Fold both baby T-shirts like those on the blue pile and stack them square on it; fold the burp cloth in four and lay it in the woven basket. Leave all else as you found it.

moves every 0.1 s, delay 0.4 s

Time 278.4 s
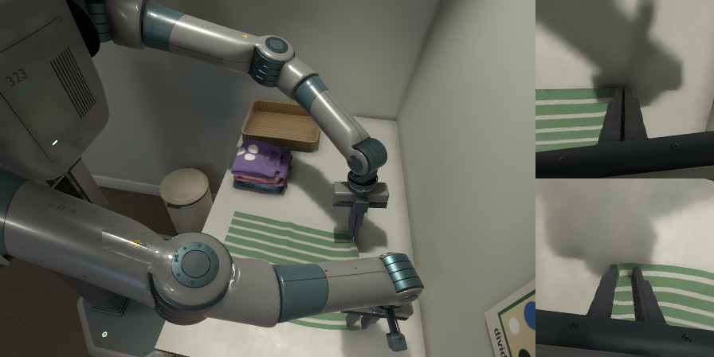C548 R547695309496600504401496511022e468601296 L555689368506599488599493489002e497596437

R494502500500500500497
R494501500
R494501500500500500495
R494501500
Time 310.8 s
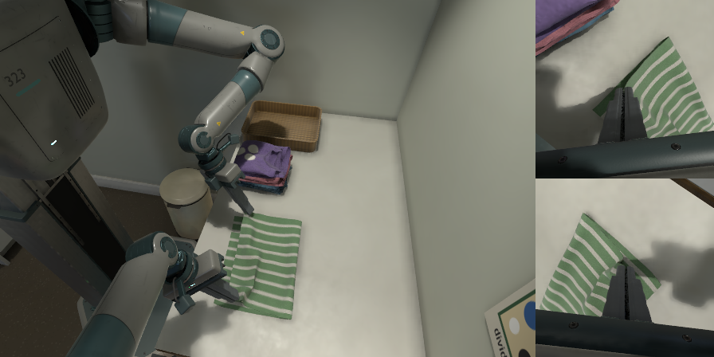C548 R475688323547588506416547473002e435593242 L482685384545588482567454442002e492602466

R487508502500499501500 L485510503500500498500
R488508502 L486509503500500498500
R489506503 L488508503
R492504502 L491505502
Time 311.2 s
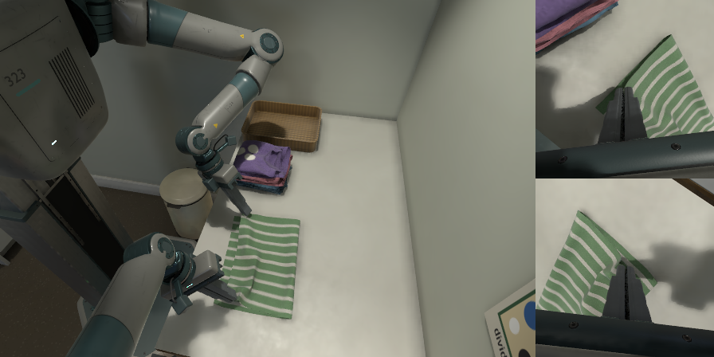C548 R473689323547588506416547473002e435596242 L480687384546587482567453443002e491604466

hold
R498500501
hold
hold
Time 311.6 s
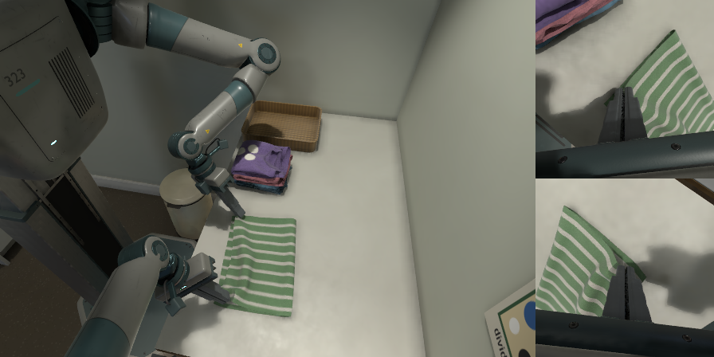C548 R469692324546589507415546473002e433599242 L475690385548586482566451443002e489610465

hold
R498499501 L499499500
R497498500500500500515e497502499 L499499500500500499515
R496499500500500500505e497503500 L498500500500500499505
R495499500500500500507e497503500 L498500500500500500492
R496500501e499502500
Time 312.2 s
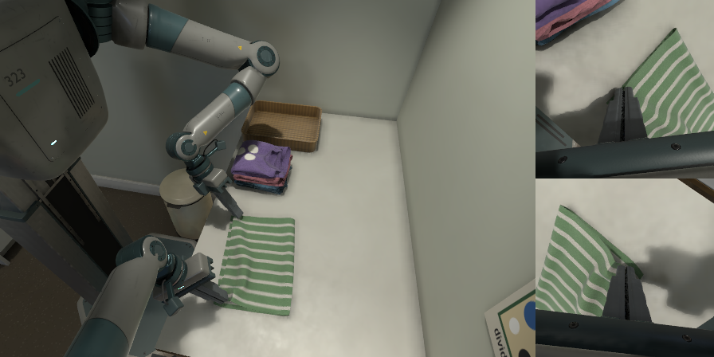C548 R468693324546589507415546473002e433600242 L474691385548586482566451443002e488611464

R498498501500500500506e500500500 L498499501500500500510
R498498501
R498499500500500500505 L498498501500500500505
R497499500 L498498501
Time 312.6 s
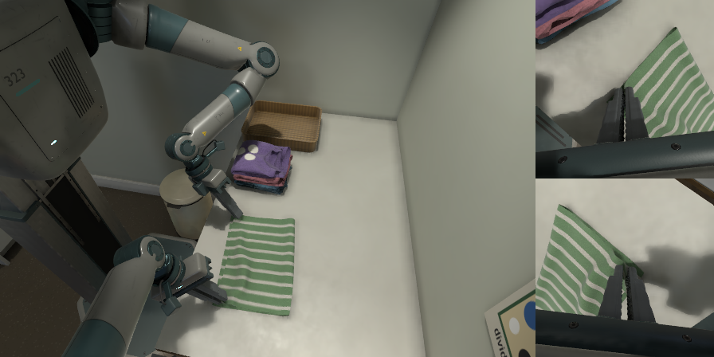C548 R467693324546589506415546473007e432600242 L473691385548586482566451443008e488612464

R497498500 L497497501
R495493501499500501500 L494493503
R494488501499499502503 L492488504501501501500
R492482501 L490483505501501502500
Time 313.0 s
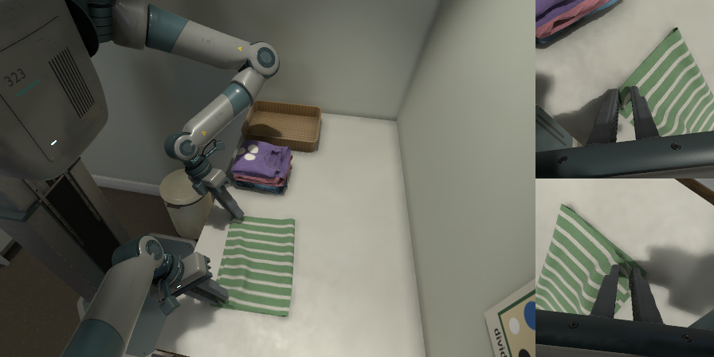C548 R467692324546589507415546473018e432600241 L473691385548586482566451443019e488612464

R492479500500498503500 L491481505502501503504e506486497
R491480500500497503500 L492482504503501503500
R493481501499497504500 L496483502503502503500
R494484505498495504500 L502485501504504504500
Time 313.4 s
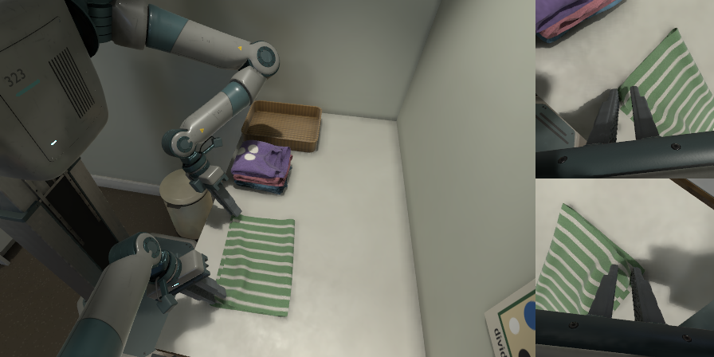C548 R465690324544589506415544472021e432599241 L471688386547586482566452442019e488611464

R497485511497493505504 L509485500505506506500
R498487519495490506500 L516485499506510508500
R499487526494488506500e538482528 L520485498507513509504
R500489531493486506500e544480536 L522487498507515509500
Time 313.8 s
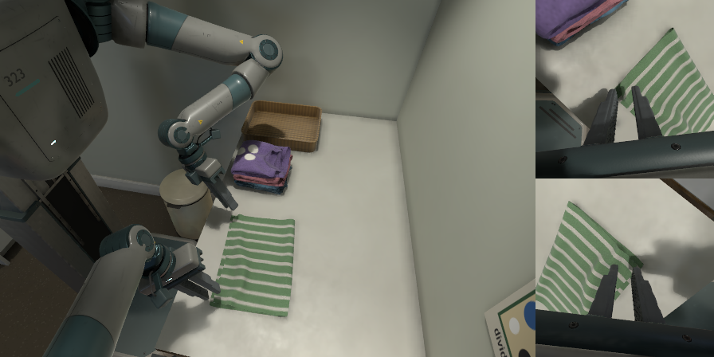C548 R462683324541591507414541469021e432594239 L469682387544589484566456439023e491607463

R500491533493484507500 L523488499507516509503
R501493532493484507500 L524490497507516509500
R502495531493484506503 L525491496506516509500
R503496532494483506500 L525495494505516508500
